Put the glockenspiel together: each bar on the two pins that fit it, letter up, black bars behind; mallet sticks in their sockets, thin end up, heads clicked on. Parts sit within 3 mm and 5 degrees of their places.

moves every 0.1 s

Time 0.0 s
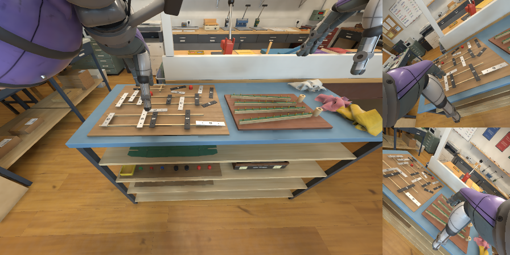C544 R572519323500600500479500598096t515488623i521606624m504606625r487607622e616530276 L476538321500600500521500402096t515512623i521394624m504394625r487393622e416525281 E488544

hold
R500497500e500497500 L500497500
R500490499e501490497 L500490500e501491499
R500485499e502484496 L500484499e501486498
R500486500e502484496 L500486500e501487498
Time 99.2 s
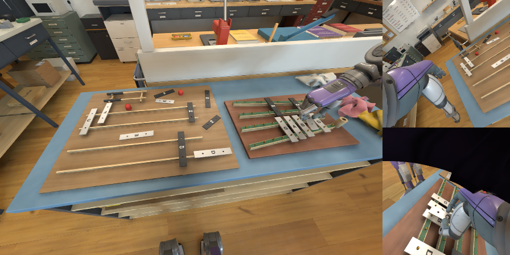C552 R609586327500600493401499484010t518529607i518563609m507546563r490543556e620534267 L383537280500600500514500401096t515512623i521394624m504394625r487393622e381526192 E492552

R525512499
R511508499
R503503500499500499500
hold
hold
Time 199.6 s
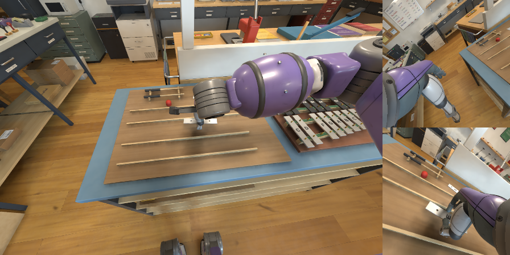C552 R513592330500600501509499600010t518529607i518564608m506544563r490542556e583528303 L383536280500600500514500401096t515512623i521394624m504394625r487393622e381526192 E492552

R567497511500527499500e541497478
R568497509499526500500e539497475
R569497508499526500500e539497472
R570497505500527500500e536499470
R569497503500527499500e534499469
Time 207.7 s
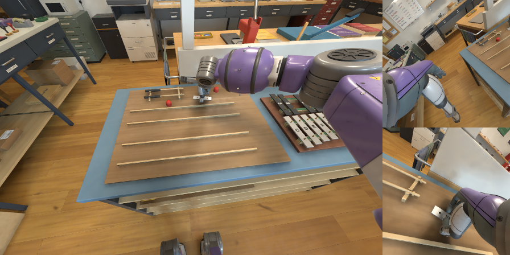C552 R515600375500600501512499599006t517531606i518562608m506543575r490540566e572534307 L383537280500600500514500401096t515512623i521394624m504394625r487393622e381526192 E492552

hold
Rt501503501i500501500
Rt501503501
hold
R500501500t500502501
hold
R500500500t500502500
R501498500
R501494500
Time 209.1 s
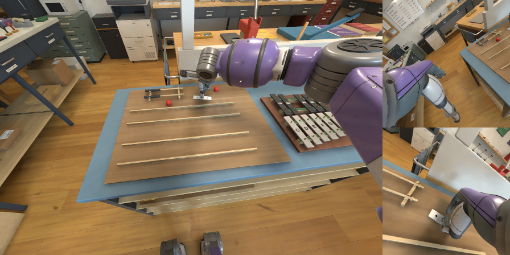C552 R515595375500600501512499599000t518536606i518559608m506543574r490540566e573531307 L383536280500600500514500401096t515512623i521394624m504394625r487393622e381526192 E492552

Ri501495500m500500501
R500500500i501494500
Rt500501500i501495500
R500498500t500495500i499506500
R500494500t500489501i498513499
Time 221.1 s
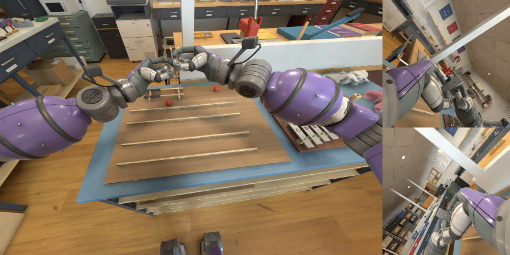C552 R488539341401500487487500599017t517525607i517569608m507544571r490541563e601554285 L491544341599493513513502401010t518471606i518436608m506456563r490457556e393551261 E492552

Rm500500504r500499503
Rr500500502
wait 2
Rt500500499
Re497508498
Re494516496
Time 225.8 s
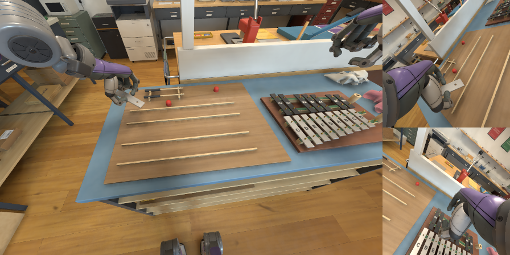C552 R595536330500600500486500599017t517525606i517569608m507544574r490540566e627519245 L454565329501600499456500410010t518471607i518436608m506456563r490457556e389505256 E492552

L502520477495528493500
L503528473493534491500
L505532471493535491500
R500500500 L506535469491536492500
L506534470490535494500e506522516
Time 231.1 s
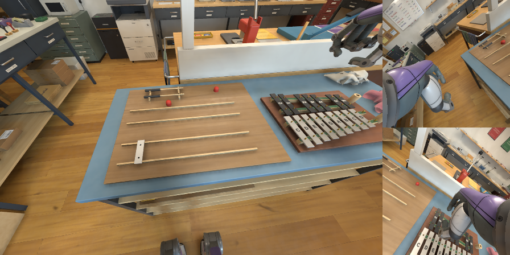C552 R595536330500600500486500599017t517525606i517569608m507544574r490540566e627519245 L383536292500600501513501401016t517475607i518431608m506456574r490460566e378528205 E492552

R475498498501493500500
R460506497500487500500e495529529
R447517496499482500500e491533534
R440523496500480499500
R437525495500479500500
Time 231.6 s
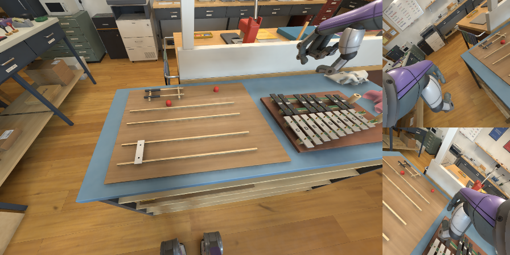C552 R574541329500600500464500593017t517525606i517569608m507544574r490540566e624532258 L383536292500600500513500401016t517475607i518431608m506456574r490460566e378528205 E492552

R436525495500479500500
R436526495500480500500
R437525494500480500500
R437525493500479501500
R436526491500479501500
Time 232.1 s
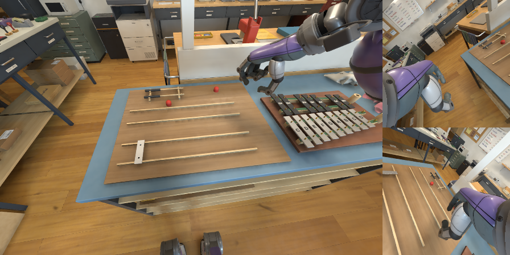C552 R541554326501600500433500574017t517525606i517569608m507544574r490540566e611547277 L383536292500600500513500401016t517475607i518431608m506456574r490460566e378528205 E492552

R436526489500479500500
R437526486500480500500
R439525485500480501500
R439525482500480501500
R439525480500480500500
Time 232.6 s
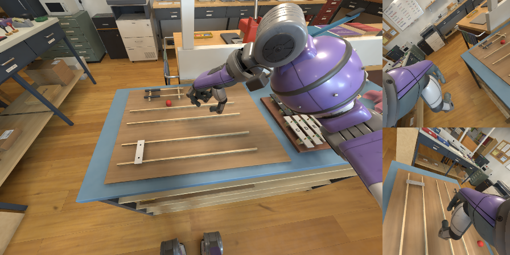C552 R512566320500600500413500549017t517525606i517569608m507544574r490540566e591559291 L383536292500600500513500401016t517475607i518431608m506456574r490460566e378528205 E492552

R441524480500480500500
R441525479500480501500
R441525478500480501500
R440525477500480501500
R442524478500481500500
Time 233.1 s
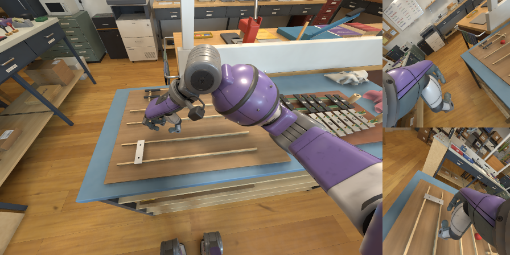C552 R478580308500600500401500511017t517525606i517569608m507544574r490540566e567567298 L383536292500600500513500401016t517475607i518431608m506456574r490460566e378528205 E492552

R446524480500481500500
R455523483500485501500
R469520488500490501500
R484513494
hold
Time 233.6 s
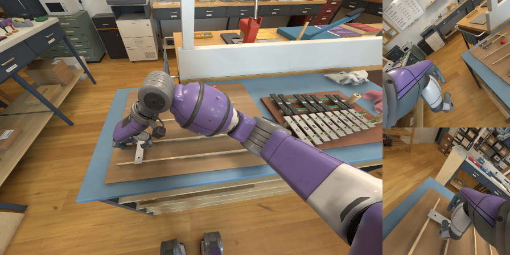C552 R459591301501600500401501488017t517525606i517569608m507544574r490540566e550570298 L383536292500600500513500401016t517475607i518431608m506456574r490460566e378528205 E492552

R500500500
hold
Re502497502
Re507486509
Re511474515
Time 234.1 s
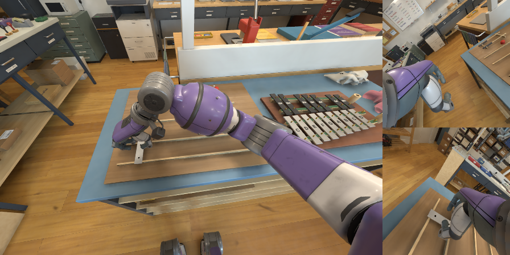C552 R458591301500600500401500489017t517525606i517569608m507544574r490540566e551568299 L383536292500600500513500401016t517475607i518431608m506456574r490460566e378528205 E492552

Re513467517
Re511464516
Re509465514
Re507463513
Re504469510
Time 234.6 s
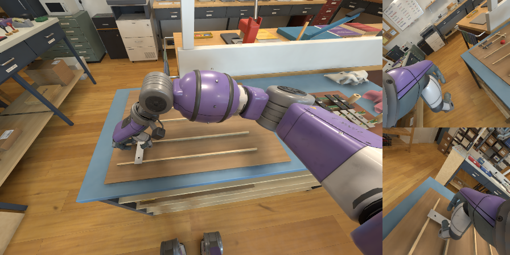C552 R459591301500600501401501489017t517525606i517569608m507544574r490540566e556551307 L383537292500600500513500401016t517475607i518431608m506456574r490460566e378528205 E492552

hold
hold
hold
R499508500500499501500
R499515500
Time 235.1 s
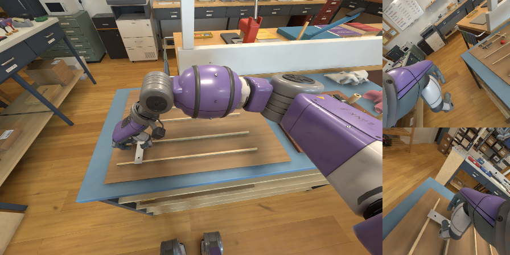C552 R458591301500600500401500488017t517525606i517569608m507544574r490540566e556547308 L383536292500600500513500401016t517475607i518431608m506456574r490460566e378528205 E492552

R499517499
R500512499
R500509500
R500508500
R500506500
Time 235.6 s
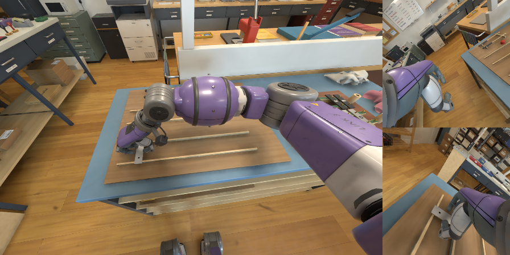C552 R458598301500600500401500488017t517525606i517569608m507544574r490540566e556551306 L383536292500600500513500401016t517475607i518431608m506456574r490460566e378528205 E492552

hold
hold
hold
Rt500505500i501495500
hold
Ri501495500
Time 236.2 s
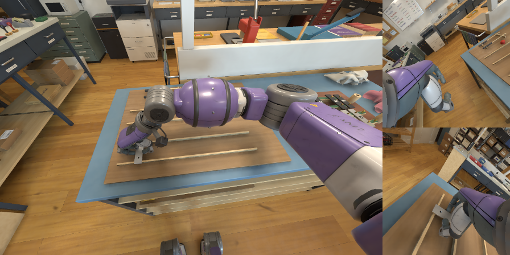C552 R458598301500600500401500488011t517529606i518565608m507544574r490540566e556551306 L383536292500600500513500401016t517475607i518431608m506456574r490460566e378528205 E492552

Ri500495500
Rt500499499i500498499
Rt500502499i500496498m500500498r500500498
Rt500505498i501495497m500500497r500500497
Rt500503499i500497499m500500497r500500497
R500498500t500503498i501496498m500500497r500500497
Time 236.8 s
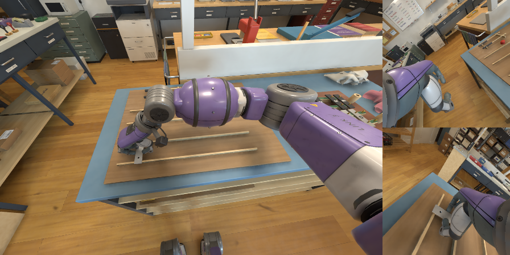C552 R458598301500600500401500488010t517529606i518564608m507544571r490540563e556551306 L383536292500600500513500401016t517475607i518431608m506456574r490460566e378528205 E492552

R500493500t500503498i501495497m500500497r500500497
R500488500t500506498i501492497m500500497r500500497
R500486500
R500489500m500500497r500501497
R500494500
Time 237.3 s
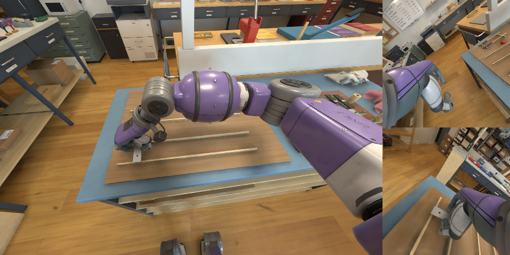C552 R458593301500600500401500488010t518529607i518563608m507544566r490541558e556549307 L383536292500600500513500401016t517475607i518431608m506456574r490460566e378528205 E492552

Rt500507496m500500497r500501498
hold
Rm500501498r500501499
R506498502500502500500
R517494506500506500500e518493500
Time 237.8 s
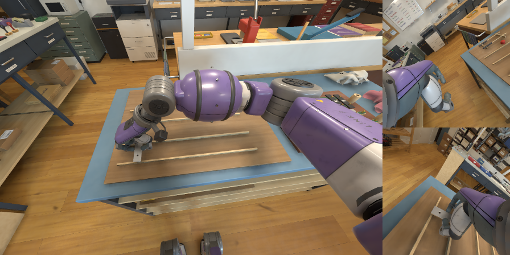C552 R459593301500600500401500489010t518529607i518564608m507545563r490542556e557549307 L383536292500600500513500401016t517475607i518431608m506456574r490460566e378528205 E492552

R533493513500513500500
R549495519499521500500
R560498522499526501500
R564499523499527501500
R565499523499527500500e560494472
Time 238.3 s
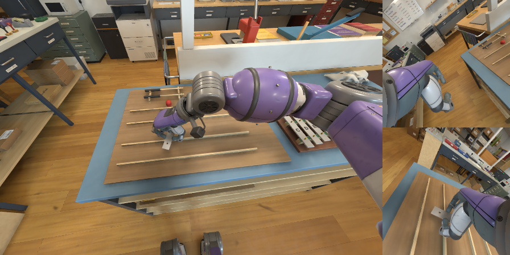C552 R487590311498600500404498529010t518529607i518564609m507545563r490543556e583547301 L383536292500600501513500401016t517475607i518431608m506456574r490460566e378528205 E492552

R565499524499527500500e556490469
R566499524499527500500e552489465
R565500524499527500500e546490463
R566499525499528500500e541488462
R566499524499528500500e535487462
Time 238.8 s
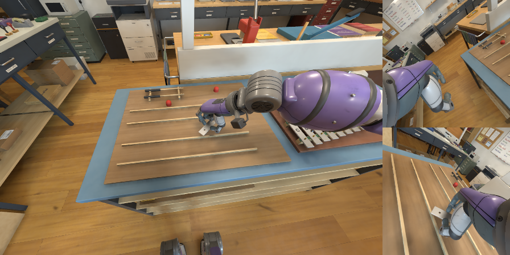C552 R521590323497600499430498571010t518529607i518564609m507545563r490543556e608541282 L383536292500600500513500401016t517475607i518431608m506456574r490460566e378528205 E492552

R565499523499527500500e529486464
R565499523499527499500
R567499523499528499500
R568498521500528500500
R567499517500528500500
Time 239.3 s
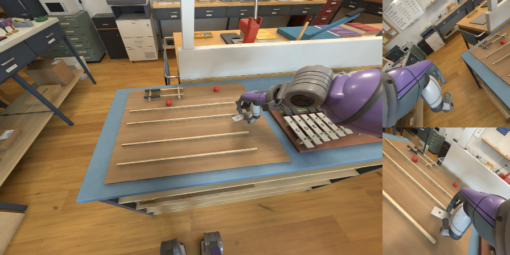C552 R551589333496600499467499594010t518529607i518564609m507545563r490543556e621535264 L383537292500600500513500401016t517475607i518431608m506456574r490460566e378528205 E492552

R567499514500528500500
R569499512500528500500
R570499509500528500500
R568499506501527500500
R570499503501528500500t500506497i502491496r500501499
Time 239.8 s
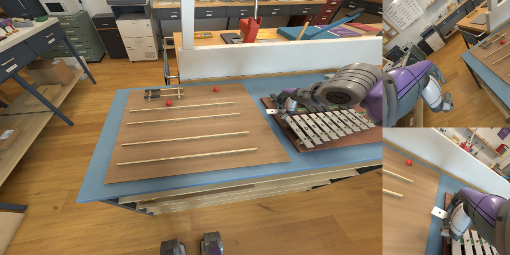C552 R590589339495600502520499598010t518529607i518564609m507545563r490543556e626529251 L383537292500600500513500401016t517475607i518431608m506456574r490460566e378528205 E492552

R569499500501528500500
R570499499500528500500
R570499500500528501500
R569498500501528501500
R570498499501528500500
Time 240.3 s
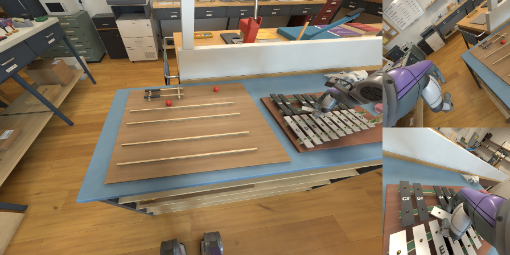C552 R622588339495600505561499579010t518529607i518564609m507545563r490543555e628525244 L383537292500600500513500401016t517475607i518431608m506456574r490460566e378528205 E492552

R569499499500528500500
R569499500500528500500
R568499500500528500500
R568499500500528499500
R567500500501528499500
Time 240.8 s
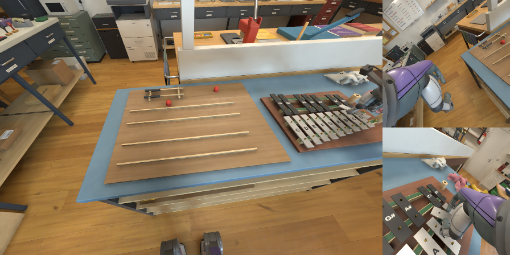C552 R661587338497600507593500536010t518529607i518564609m507545563r490543555e626528250 L383537292500600500513500401016t517475607i518431608m506456574r490460566e378528205 E492552

R559502501501524499500e491513529
R545505501500518500500e489510529
R527504501500510499500e492506520
R512503501500504499500e496502511
R502501501
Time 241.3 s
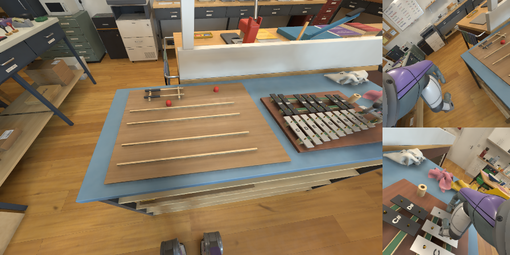C552 R678589338498600508599501514010t518529607i518564609m507545563r490543555e623533261 L383537292500600500513500401016t517475607i518431608m506456574r490460566e378528205 E492552

hold
R499500500500500499500
hold
hold
R501501500500501500500
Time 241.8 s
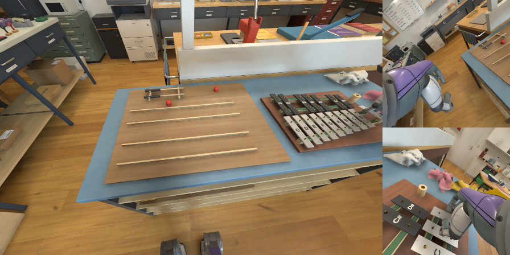C552 R678589338499600509599500514010t518529607i518564609m507545563r490543555e623532261 L383536292500600500513500401016t517475607i518431608m506456574r490460566e378528205 E492552

R502502499500502499500
hold
hold
hold
R501501499
R501502499
